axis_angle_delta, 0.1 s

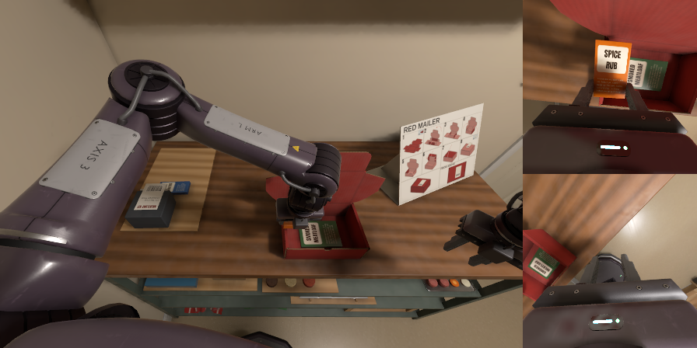R 447 -373 1051, 11 0 -99, -42 -91 -5, 41. L 458 18 997, 24 9 -97, 30 -95 -1, 57. Base. Head 16 47. Camera 132 19 1532, 65 19 -73, 27 -96 0

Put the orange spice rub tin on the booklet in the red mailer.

right position: 0.0 0.1 0.0; rotation: -0.89 0.26 0.38 0.1
left position: 1.6 -5.7 -0.2; rotation: -0.47 -0.16 -0.87 1.1; gripper: 4.7
base: 0.0 0.0 0.0
head: -0.1 0.0
